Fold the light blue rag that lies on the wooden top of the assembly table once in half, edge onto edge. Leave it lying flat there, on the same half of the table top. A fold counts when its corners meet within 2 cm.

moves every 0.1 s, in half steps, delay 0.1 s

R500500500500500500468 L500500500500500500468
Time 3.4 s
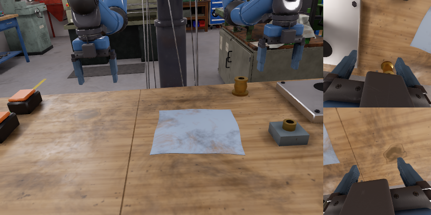C527 R451564429500600500400500499094e456529505 L590565435500600500400500499094e576531510

R510498500498490500500 L492498500496512500500
R526496503492472500500 L480498497490530498500
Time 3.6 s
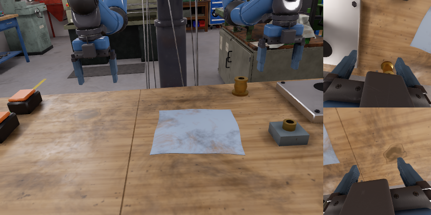C527 R451564429500600500400500498094e456529505 L589565435500600500400500500094e576531510

R542496505490454502500 L466496495490550498500
R556498505492438502500 L454494493494566498500
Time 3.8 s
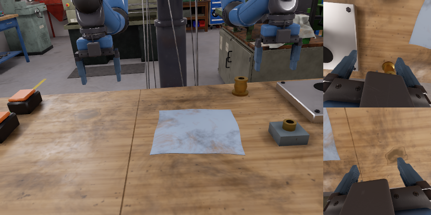C527 R455564429500600496401499484089e457530507 L586565435501600496401501515087e575532511

R562496506496430502500 L450494491496574496500
R562496506498430504500 L450498491496578494500
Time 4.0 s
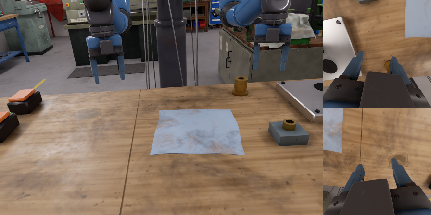C527 R462564430500600494409498460062e459532509 L581564434500600493409503541062e573533512

R562498504500430504500 L450498491498578496500
R560498506500428502500 L450496493502578496500
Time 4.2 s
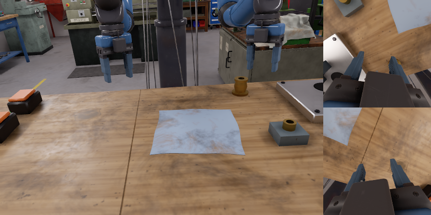C527 R469563430500600493423496436062e462532509 L575564433500600492426506567062e571533512

R558496505498428502500 L454496493502578496500
R556498505498428504500 L454496493500576496500
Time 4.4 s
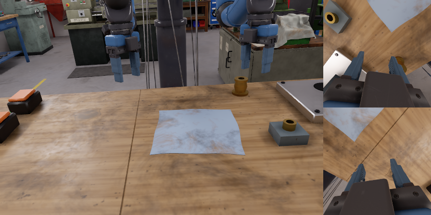C527 R477563431501600493450495414062e466532510 L569563432500600493456506590062e568532511

R556498505500428504500 L454496493498576496500
R554496505502430502500 L458496493498578496500
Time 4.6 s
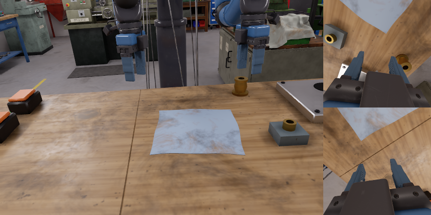C527 R482563431501600493469494405062e467532510 L565563431499600493477506597062e567532510

R550498503502430502500 L460498493500578496500
R548498503500428504500 L460498493502578496500
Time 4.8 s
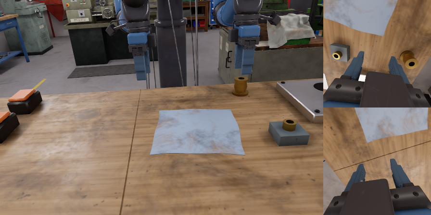C527 R488563432502600495496495400062e469531509 L560563430499600493507507600062e565531509

R544498503500428504500 L464498493504578496500
R540498503502428502500 L466498495504578498500
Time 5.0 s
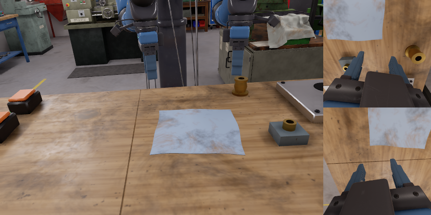C527 R493563432502600495524495403062e472530508 L556563429499600495536505593062e563531508

R534498503502438502500 L472498497502568498500
R524498503500452502500 L482498498498552498500
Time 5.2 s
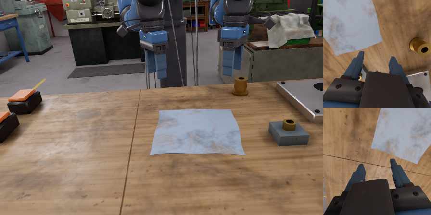C527 R497563432502600497549496413062e473529507 L552563429498600497562504579062e562529506

R512498502498470500500 L490498498498532500500
R504500502498488500500 L498498500500512500500
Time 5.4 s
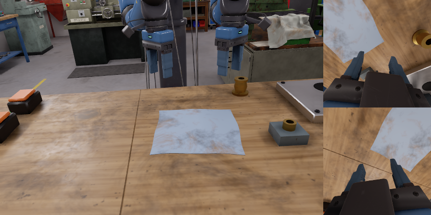C527 R499562433502600497562496422062e475529507 L551562429498600496575504567062e561529506

L500498500500502500500
hold
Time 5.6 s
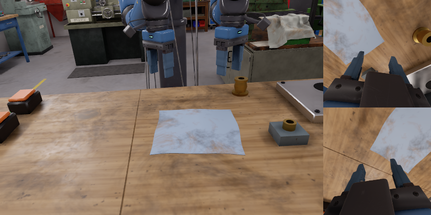C527 R500563433502600496565496424062e475529507 L551562428498600497576504564062e561529506

hold
R500504500 L500506500
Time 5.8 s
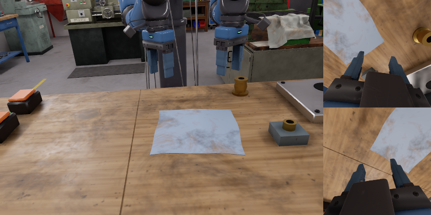C527 R500563433502600496565496424062e475529507 L550562428498600497576504564062e561529506

R500516500e500516498 L500518502e500518500
R500532500e500534498 L500532502e500536500
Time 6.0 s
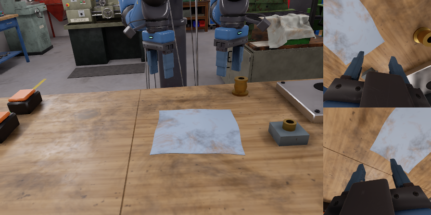C527 R500563433502600496564496424062e475529507 L550563428498600497576504564062e561529506

R500544500e500542500 L500544500e500544500
R500548498e498542502 L500548498e500542502
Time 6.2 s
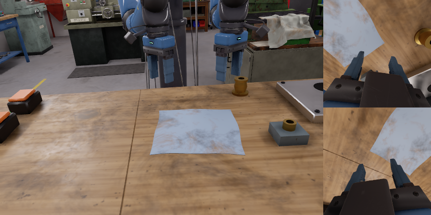C527 R500568433502600496564496424062e475533507 L550568429498600497576504565062e561533506

R500546500e500542502 L502546500e500542502
R500540500e500540500 L502540500e500542500
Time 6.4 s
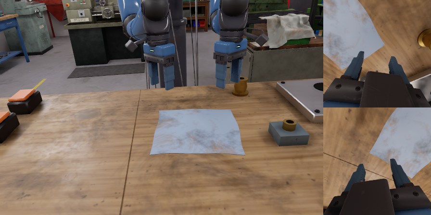C527 R500574433502600496564496424062e475538508 L550574428498600497576504565062e561537506

R500540502e500540500 L500540502e500540500
R500538502e500540500 L500538502e500540500
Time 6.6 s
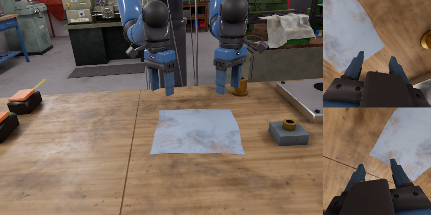C527 R500578433502600496564496424062e475542508 L551578428498600497576504565062e561542506

R500534500e500540498 L500534500e500540498
R500524500e500536496 L500524500e500536496
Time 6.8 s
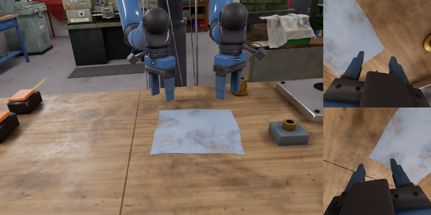C527 R500583433502600496564496424062e475547508 L551583429498600497576504565062e561547506

L500512500
R500500500
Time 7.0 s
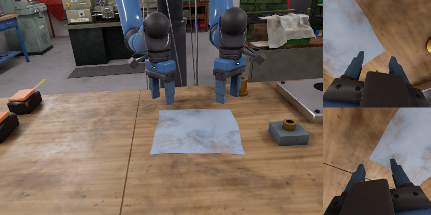C527 R499585433502600496564496424062e475551507 L551585429498600497576504565062e561551506

hold
hold
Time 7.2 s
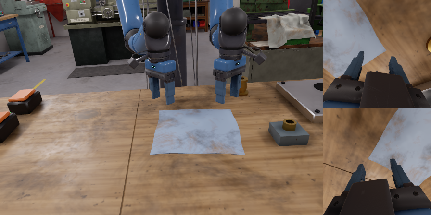C527 R500585433502600496564496424062e475551507 L551585428498600497576504565062e561551506

hold
R498518502502500500500 L498518504
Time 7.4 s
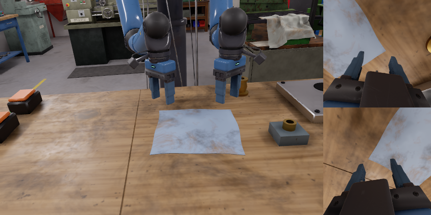C527 R500585433502600496564496424062e475551507 L551585429498600497576504565062e561551506

R498538504 L496536506502500500500
R498546506502498500500 L498544506504500500500
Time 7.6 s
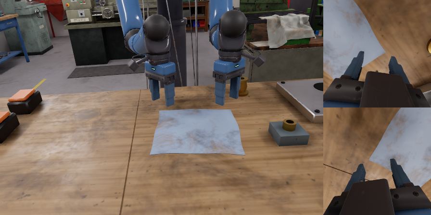C527 R499588433502600497564496424062e475552507 L550588429498600497576504565062e561552506

R498546504504498500500 L500544504
R498540502 L500538504
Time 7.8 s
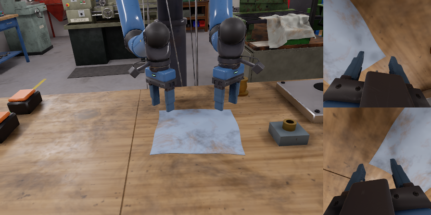C527 R499593434502600498565497424062e474552509 L550593429498600498576503565062e561552507

R500528500 L500528502
R500514502 L500516500
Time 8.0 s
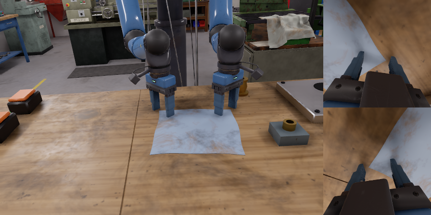C527 R499597433502600499565498424062e474553509 L550597430498600499576503565062e561553508

hold
R500512502
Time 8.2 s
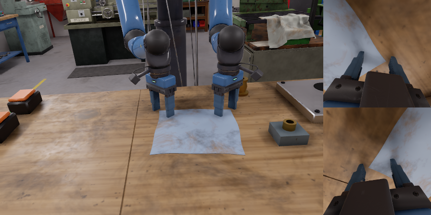C527 R499597433502600498565497424062e474553509 L550597430498600498576503565062e561553508

hold
R500512502500500500483 L500508498500500500482
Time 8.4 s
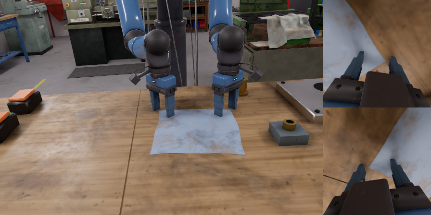C527 R499597433502600498565498424062e474553509 L550597430498600498576502565062e561553508

R502510498 L496508496
R506510496502500500474 L494508494500500500473
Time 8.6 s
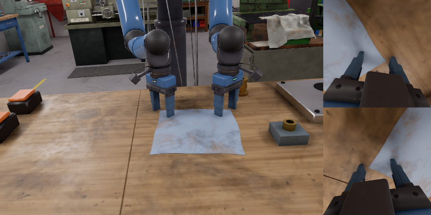C527 R499597433501600498565497424062e474553509 L550597430498600499576502565062e561553508

R508510492 L490508492
R508510490500500500465 L488508490500500502464
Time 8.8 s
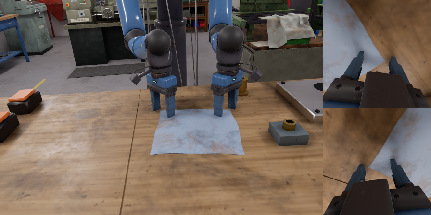C527 R500597433502600498565498424057e474552509 L549597429498600498576502565058e561552508

R506510492 L492508492
R504510494502500500490 L494508494500500500490
